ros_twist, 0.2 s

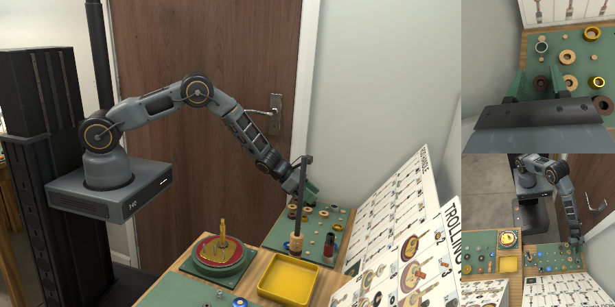R 675 260 39, 83 3 -56, 4 -100 0, 40. Base. Camera 761 -742 567, -33 87 -37, 93 36 1

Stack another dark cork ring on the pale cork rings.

twist: {linear: {x: 0.000, y: -0.001, z: -0.046}, angular: {x: 0.00, y: 0.00, z: 0.04}}
gripper: {position: 0.040}
cmd_vel: {linear: {x: 0.000, y: 0.000}, angular: {z: 0.00}}
